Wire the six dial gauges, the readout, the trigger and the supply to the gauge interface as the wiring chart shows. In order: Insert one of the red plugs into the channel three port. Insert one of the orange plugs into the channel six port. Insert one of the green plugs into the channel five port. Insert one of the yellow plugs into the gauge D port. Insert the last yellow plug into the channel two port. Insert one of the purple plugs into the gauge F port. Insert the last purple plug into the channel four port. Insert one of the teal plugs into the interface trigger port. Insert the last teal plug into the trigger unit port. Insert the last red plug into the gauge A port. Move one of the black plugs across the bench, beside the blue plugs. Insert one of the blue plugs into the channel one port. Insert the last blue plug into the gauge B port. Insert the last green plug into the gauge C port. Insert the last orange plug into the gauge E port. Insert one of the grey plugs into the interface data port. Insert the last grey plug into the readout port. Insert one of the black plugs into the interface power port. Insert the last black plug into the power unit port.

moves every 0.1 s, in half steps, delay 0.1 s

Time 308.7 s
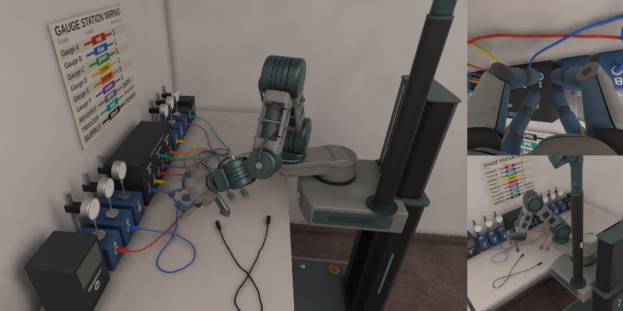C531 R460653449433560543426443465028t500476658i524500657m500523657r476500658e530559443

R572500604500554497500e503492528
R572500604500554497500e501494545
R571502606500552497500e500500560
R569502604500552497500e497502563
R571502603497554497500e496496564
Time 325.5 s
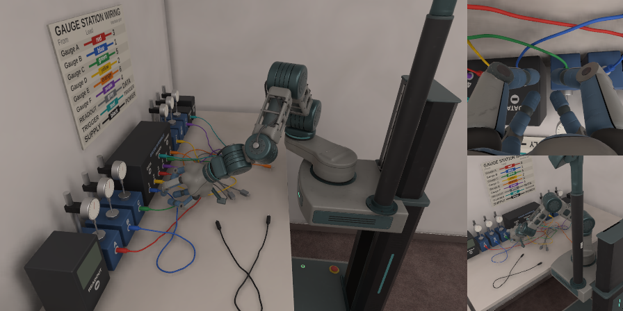C531 R455653453425560527436443449028t500476657i524500658m500524658r476500657e539570469

R560502550500570497500
R556500549500574497500
R554502547500576497500
R554504547500576497500e451512452
R554502547500574497500e447496461
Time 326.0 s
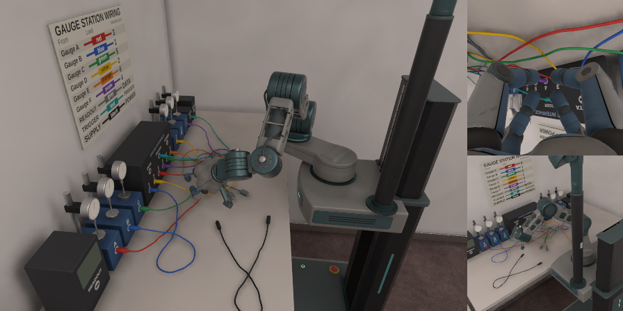C531 R472654467456562565417444498028t500476657i524500658m500524658r476500657e533575458

R554502547500574497500e445490473
R556502549498574499500e449488486
R554500550498574499500e451486503
R555500553498574499500e452482517
R555500553498574499500e453486531
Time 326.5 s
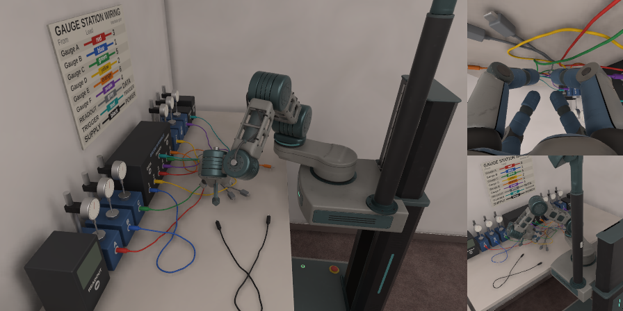C531 R487654481505563577433445550028t500476657i524500658m500524658r476500657e520571457

R556500552498574499500e464492550
R555500553497576500500
R555502556497574500500
R555502556497574500500
R556500554497574500500
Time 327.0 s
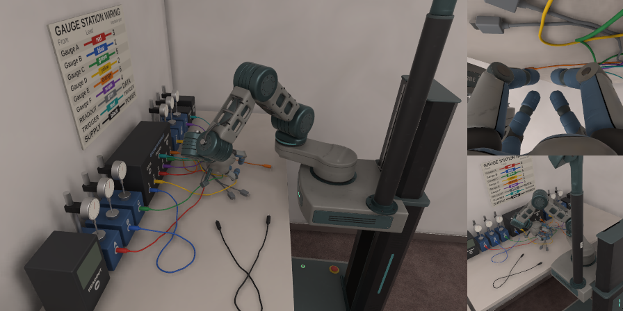C531 R502654493548565560474446580028t500476657i524500658m500524658r476500657e515570471

R556500554497574500500
R558502556497574500500
R559506557499574502500
R561510558499572502500
R561518558499570502500e570534600
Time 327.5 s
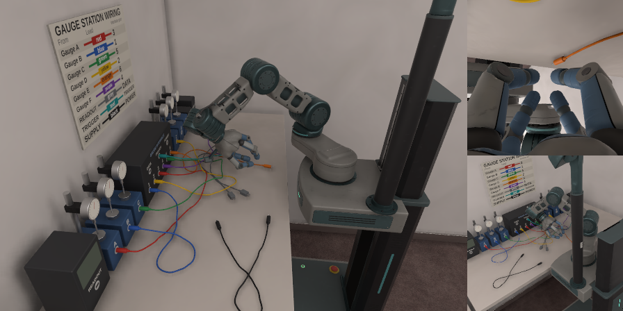C531 R519655507574566512535447577028t500476657i524500658m500524658r476500657e524578503

R561522555499568502500e575542588
R553526546499556502500e563538568
R537528533499542502500e547536547
R520524519500524500500e529532524
R510518510500510500500e514518511
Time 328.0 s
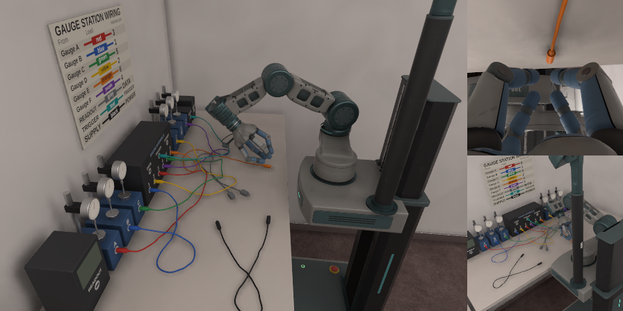C531 R532661518570567475568448551028t500476657i524500658m500524658r476500657e538587519

Re506510502
hold
hold
R500510500500498500500
R498520499
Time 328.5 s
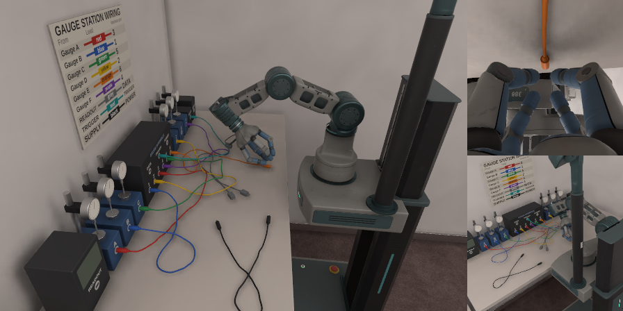C531 R532663519569567473569448550028t500476657i524500658m500524658r476500657e539589519

R498528499500496500500
R498530499502496501500
R500524500
R500514500500498500500
hold
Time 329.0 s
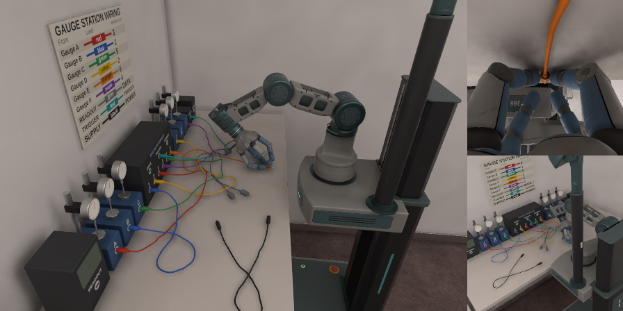C531 R532669518570567475568448551025t500479656i520500656m500524658r476500657e537594518

Rt500496502i505500502
Rt500495503
Rt500494503i507500503
Ri500500503m500494500r506500500
Rt500497501i501500501m500497499r503500499
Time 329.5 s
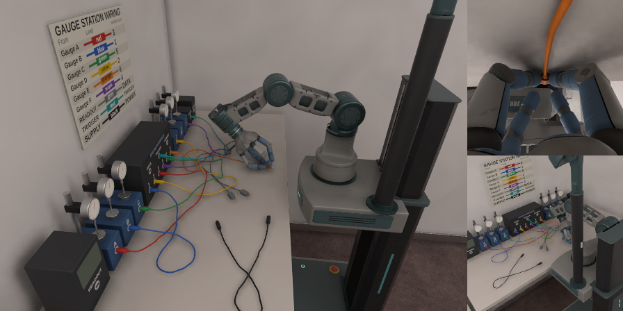C531 R532669518570567475568448552024t500480656i520500656m500524658r476500657e537594518

Rt500502499i495500498m500491496r509500496
Rt500507497i489500493m500487492r513500492
Rt500508497i487500493m500486492r514500492
Ri487500493r510500495
Rm500494498
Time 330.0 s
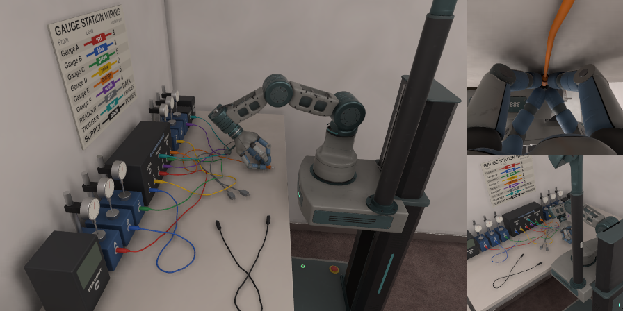C531 R532670518570567475568448552009t500482655i517500655m500511651r489500651e537594518

Rm500495498r505500498
hold
Rt500509496i484500492m500492495r508500496
Rt500511495i480500489m500488493r512500493
R503500503t500512494i480500488m500487492r512500492
R503490503i480500488r512500492
R502478501
R498466506500490500500t500507497i487500493m500495497r505500497
R497464513500478500500t500502499i494500497m500501501r498500501
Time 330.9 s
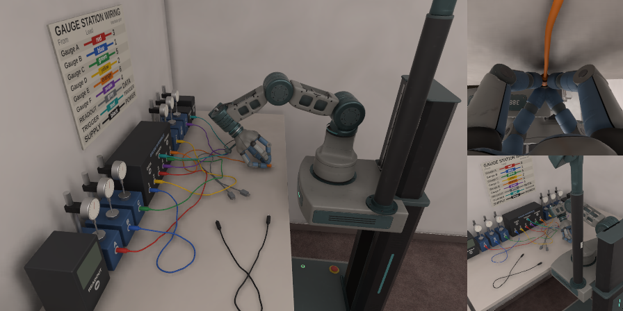C531 R532667519570567476568448551008t500483655i516500655m500509652r491500651e538592519

R493468521501462498500t500503499i492500496m500499500r499500500
R494476529501446498500t500504498m500499499
R492482535500434500500t500507497i489500494m500496497r505500497
R492484538500430500500t500508496i487500493m500493496r507500496
R492486538502428501500t500510495i484500491m500491495r509500495
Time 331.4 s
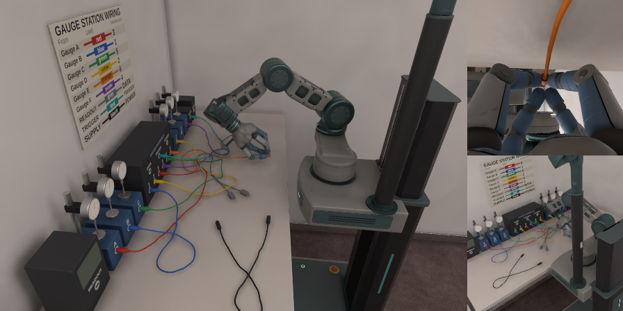C531 R531660527574567508539448576010t500481655i517500655m500511652r489500652e534575513

R492486538502428501500t500511494i482500490m500489494r511500494
R492486540501428498500t500513493i480500488m500487492r513500492
R490486544501428498500
R485490547502426501500t500512494
R481490552502426501500r512500493
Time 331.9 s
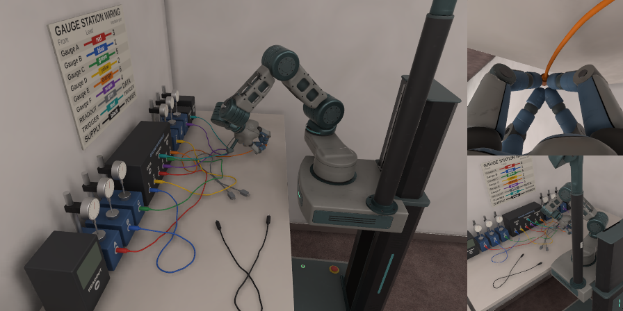C531 R528656538557567548490448585008t500482655i516500654m500509651r490500651e538567507

R477492556503428500500
R471494559501428498500
R471494559500428500500
R473494561502428501500
R472494562502428501500e574478530
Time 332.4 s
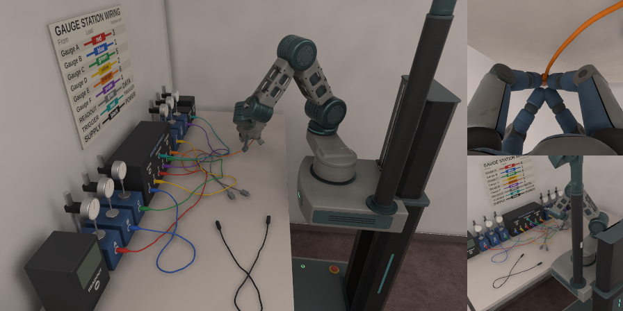C531 R520655555511567573437448557008t500482655i516500654m500509651r490500651e554557509

R470494561500426500500e577480538
R467496556500426500500e575482541
R456500547499428502500e571488540
R444502534499428502500e561496540
R431502524500426503500e543496546
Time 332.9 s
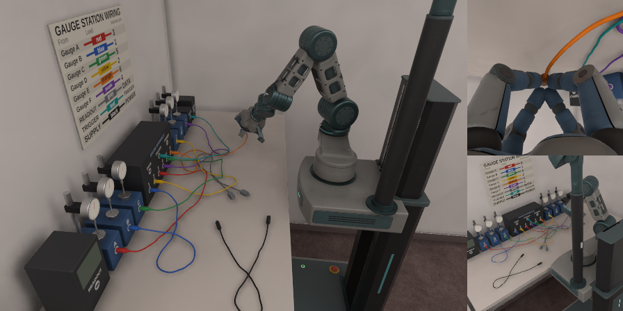C531 R508654569465568565415448508008t500482655i516500654m500509651r490500651e571554519

R422504516500426503500e523502553
R416504514499428502500
R416504514499430502500
R410502514500432503500
R400502511502442501500
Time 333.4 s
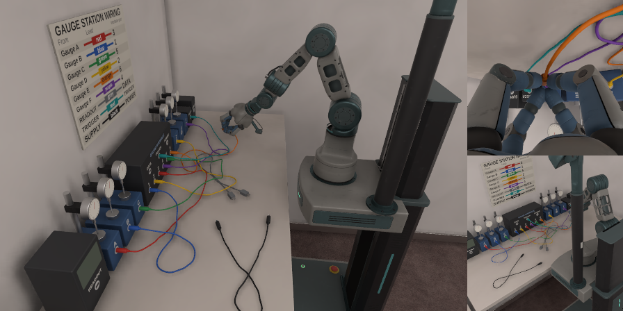C531 R489656571435568534425448460008t500482655i516500654m500509651r490500651e572555531

R391504506500452500500
R387508502498466499500
R394508503498478499500
R413508501498488499500
R436510502
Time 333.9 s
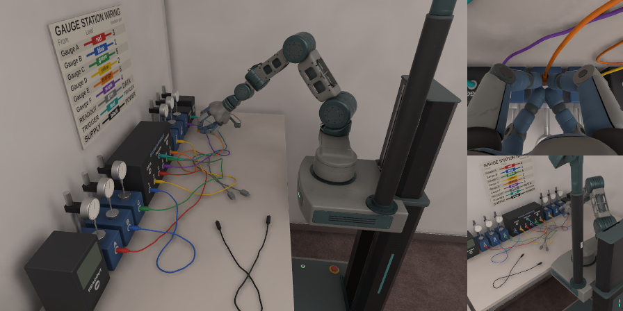C531 R461658572428568507445448435008t500482655i516500654m500509651r490500651e556565545

R462508502
R480506502502500501500
R493502502t500510495i484500491m500491495r509500495
Rt500505498i492500496m500499499r501500499
Rt500503500i495500498m500502501r499500501
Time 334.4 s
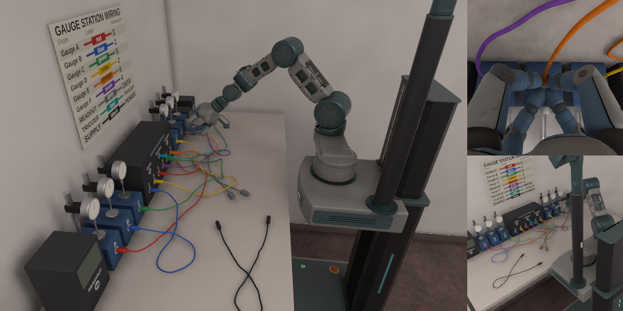C531 R451660572428569506446449433008t500482655i516500654m500509652r490500652e548569547

R500500500t500503499
Ri494500497
R497502500500498500500t500506497i492500496m500498499r502500499
R494502501
R492502501
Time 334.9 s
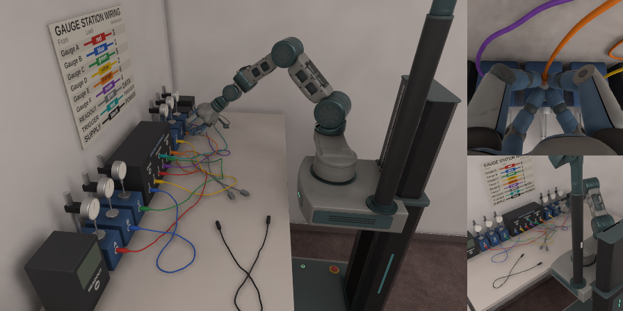C531 R451660572427569505446449433012t500481656i517500655m500512653r488500653e548569547

R492500501499498502500
R492500501
R492500501
R490500500
R492500501
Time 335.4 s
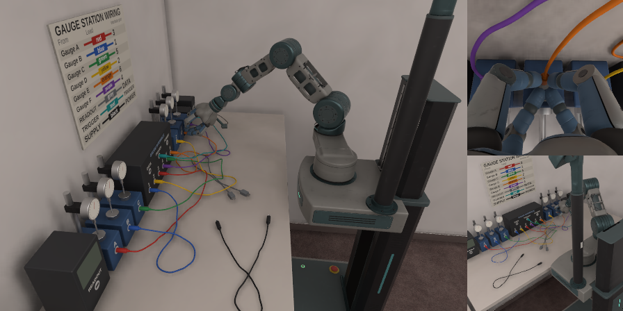C531 R448660573427568504447448433011t500481655i517500655m500512653r488500653e546570548

Rt500506498i491500496m500496499r503500499
Rt500508497i488500494m500494497r506500497
R496500499t500509496i486500493m500492496r508500496
Rt500511495i483500491m500490494r510500494
Rt500513493i480500489m500487492r513500492
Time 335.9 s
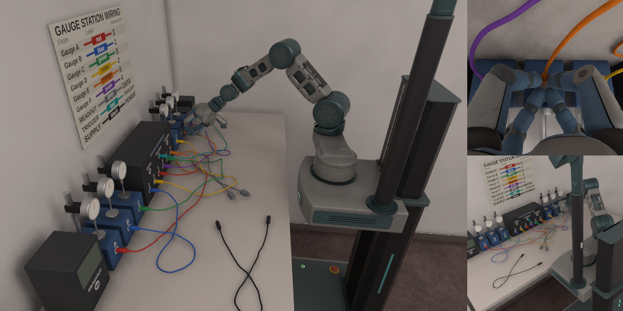C531 R448660573427568504447448433009t500482656i516500655m500510652r490500652e546570548

Rt500514493i479500488m500486491r514500491
R493498499
R490498500t500514493
R490498500502500501500
R490500500
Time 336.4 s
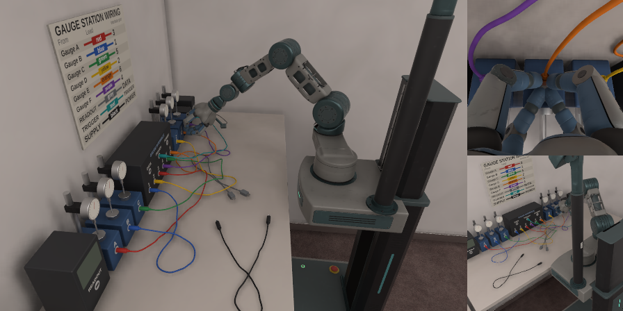C531 R447660573427568504447448433007t500482655i515500655m500509652r490500652e546570548

hold
hold
R496500499
R498500499t500509496i487500493m500493496r507500496
R500500500t500499500i500500499m500506502r494500502
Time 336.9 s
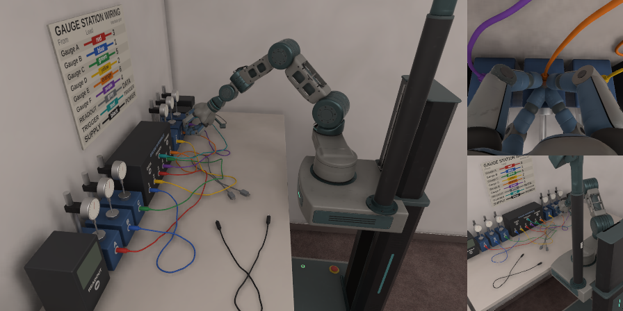C531 R447660573427568505447448433008t500482655i515500655m500509652r490500652e545571548

Rt500493502i510500502m500515505r485500505
R501500498t500492502i511500503m500516505r485500505
R504500498500500503500t500493502i511500503
R511500499501504508500i506500502
R517502498501506514500t500499500i501500500r496500501
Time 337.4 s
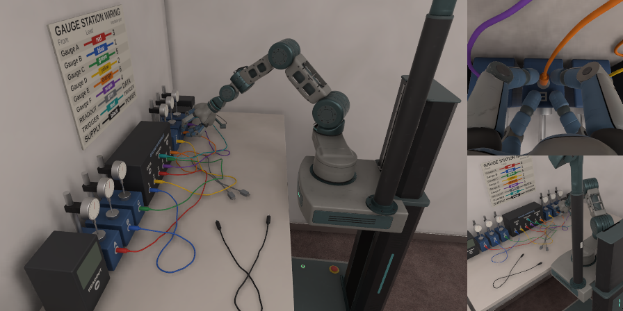C531 R447660573426568505448448432030t500474658i525500657m500524657r477500656e546570548

R518504497501506514500t500501500
R515504497500504513500r499500500
R508502499501502508500
hold
hold
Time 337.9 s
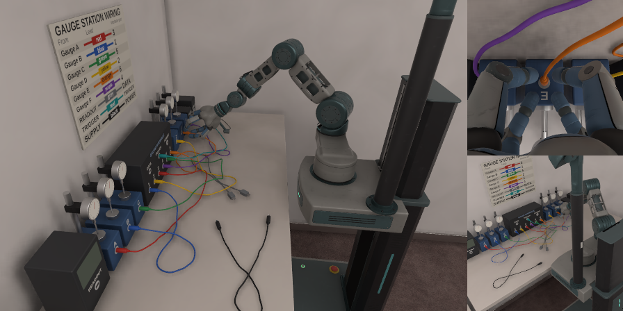C531 R451660572420559508451443434033t500474658i527500657m500526657r474500657e549571547

hold
Rt500513499i488500500m500488500r511500500
hold
Rt500509500i488500500m500488500r512500500
Rt500504500i495500500m500494500r505500500
Rt500504498i493500497m500494497r506500497
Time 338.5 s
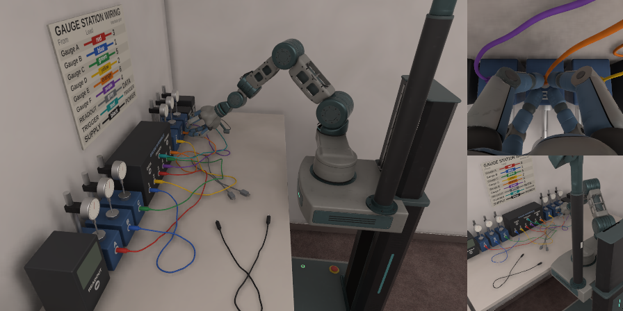C531 R451660572420559509451443434011t500485657i517500658m500516658r484500657e549571548

Rt500514493i479500488m500481489r519500489
R497500500t500521488i469500480m500472481r528500482
R490500500t500518490i473500483m500477485r523500485
R484500500t500514492i478500487m500483489r518500489
R477498499m500483489
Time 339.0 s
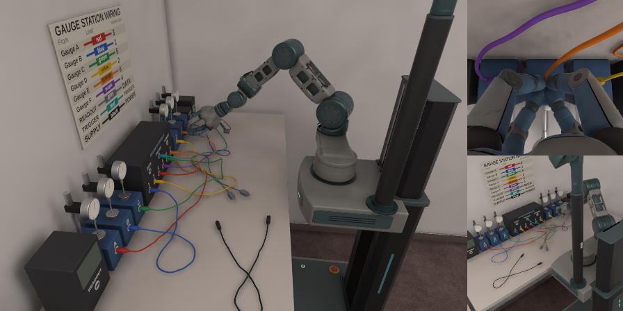C531 R451660573420559509451443434000t500489656i513500657m500508655r490500655e549571548

R473498498t500513493i479500488m500484490r517500490
R471498497t500511494i483500490m500487492r513500492
R473500495t500507497i489500494m500493496r508500496
Rt500504499i494500497m500497499r503500499
hold
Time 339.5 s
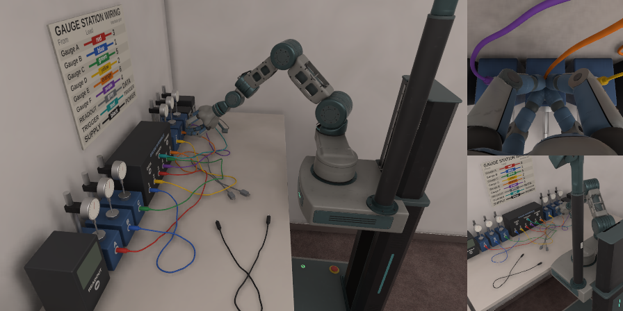C531 R449660573421560509450444435002t500488657i513500657m500509655r489500655e547571547

R478500495i493500497r504500498
hold
R480500496t500503498i495500497m500498498r503500498
R484500497t500495500i502500499m500506500r495500500
R490500497t500487500i511500500m500514501r487500501e502510501
R497500500t500485501i514500501m500516502r485500502
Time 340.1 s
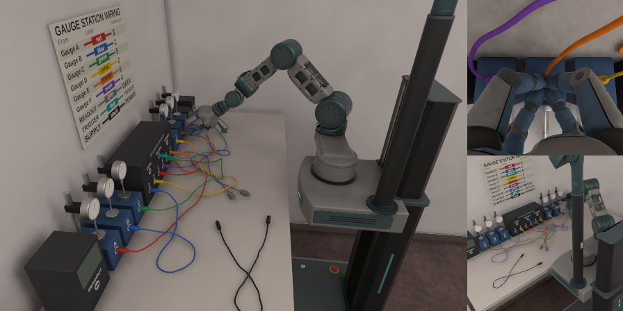C531 R448660573420560509450444434008t500486656i515500656m500513656r486500656e547571547

R507500501t500486501i513500501r488500501
R516496503i507500501
R525484498t500499500i502500500m500503500
R533474491500496500500
R539470475500486500500
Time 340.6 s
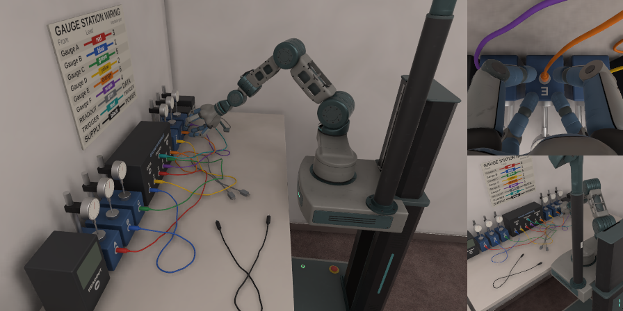C531 R453657572420559508452443434037t500471657i528500657m500527658r473500657e552569547

R545474452498470499500
R547486427500454497500
R547496406500440497500
R543500395500432497500
R542500392500428497500
